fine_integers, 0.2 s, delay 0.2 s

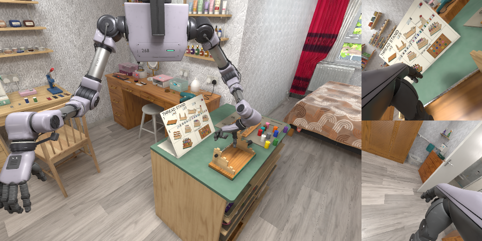R 592 -425 1009, 0 0 -100, 100 0 0, 96, tips 15 -12 123, 26 105 124, 5 106 125, -16 106 122, -40 102 103. L 207 363 865, 15 -18 -97, 69 72 -3, 96, tips 15 11 123, 26 -105 124, 5 -102 126, -11 -40 66, -27 -38 59. Base. Camera 1052 -20 1510, -86 12 -49, 13 99 2
59222,-42468,100871,22213,22214,-6,9600,1502,-1199,12309,2592,10543,12444,500,10619,12530,-1610,10619,12174,-3972,10202,10318,20705,36321,86522,10875,27158,-1675,9600,1507,1138,12290,2587,-10491,12443,500,-10210,12564,-1130,-4002,6597,-2704,-3758,5929,0,0,0

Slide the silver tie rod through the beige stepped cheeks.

59223,-42471,100875,22213,22214,-5,9600,1500,-1193,12310,2592,10539,12445,500,10616,12531,-1610,10615,12175,-3972,10200,10320,20017,37021,86269,10896,27209,-1628,9600,1516,1194,12274,2611,-10490,12463,500,-10679,12558,-1145,-4001,6607,-2736,-3761,5894,2,2,0
